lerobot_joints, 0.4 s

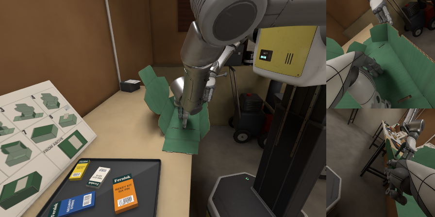R joints -56 73 -4 126 -63 21 89, 204 -339 865, 9 12 -99, 57 81 15, 0, tips 31 105 101, 28 150 110, 6 37 82, -11 34 77. L joints 94 21 -126 104 16 1 61, 431 -121 868, 1 -1 -100, 29 96 -1, 68, tips 12 -9 134, 25 -92 135, 6 -93 135, -11 -93 132. Torso joints 784. Camera 636 527 1263, -14 -89 -43, -98 17 -4
{"right_j1.pos": -56.4, "right_j2.pos": 73.4, "right_j3.pos": -4.3, "right_j4.pos": 125.5, "right_j5.pos": -62.8, "right_j6.pos": 20.9, "right_j7.pos": 89.2, "right_grip.pos": 0, "right_thumb_x.pos": 30.5, "right_thumb_y.pos": 105.0, "right_thumb_z.pos": 100.6, "right_index_x.pos": 28.2, "right_index_y.pos": 150.3, "right_index_z.pos": 110.1, "right_middle_x.pos": 5.6, "right_middle_y.pos": 37.1, "right_middle_z.pos": 82.3, "right_ring_x.pos": -10.7, "right_ring_y.pos": 33.8, "right_ring_z.pos": 76.7, "left_j1.pos": 94.0, "left_j2.pos": 21.1, "left_j3.pos": -126.4, "left_j4.pos": 103.8, "left_j5.pos": 16.3, "left_j6.pos": 1.3, "left_j7.pos": 61.0, "left_grip.pos": 65, "left_thumb_x.pos": 11.8, "left_thumb_y.pos": -8.9, "left_thumb_z.pos": 133.5, "left_index_x.pos": 24.8, "left_index_y.pos": -92.5, "left_index_z.pos": 135.0, "left_middle_x.pos": 6.5, "left_middle_y.pos": -93.1, "left_middle_z.pos": 135.5, "left_ring_x.pos": -11.1, "left_ring_y.pos": -93.5, "left_ring_z.pos": 131.6, "t1.pos": 784.3}

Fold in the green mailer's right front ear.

{"right_j1.pos": -51.4, "right_j2.pos": 77.1, "right_j3.pos": -10.7, "right_j4.pos": 128.0, "right_j5.pos": -68.4, "right_j6.pos": 15.1, "right_j7.pos": 97.4, "right_grip.pos": 0, "right_thumb_x.pos": 30.8, "right_thumb_y.pos": 105.0, "right_thumb_z.pos": 100.7, "right_index_x.pos": 28.2, "right_index_y.pos": 150.2, "right_index_z.pos": 110.2, "right_middle_x.pos": 5.6, "right_middle_y.pos": 37.2, "right_middle_z.pos": 82.3, "right_ring_x.pos": -10.8, "right_ring_y.pos": 34.1, "right_ring_z.pos": 77.4, "left_j1.pos": 93.7, "left_j2.pos": 20.0, "left_j3.pos": -127.2, "left_j4.pos": 102.7, "left_j5.pos": 16.7, "left_j6.pos": 1.5, "left_j7.pos": 61.1, "left_grip.pos": 69, "left_thumb_x.pos": 11.7, "left_thumb_y.pos": -9.2, "left_thumb_z.pos": 133.6, "left_index_x.pos": 24.8, "left_index_y.pos": -92.3, "left_index_z.pos": 135.0, "left_middle_x.pos": 6.4, "left_middle_y.pos": -100.6, "left_middle_z.pos": 137.5, "left_ring_x.pos": -11.1, "left_ring_y.pos": -93.8, "left_ring_z.pos": 131.6, "t1.pos": 784.9}
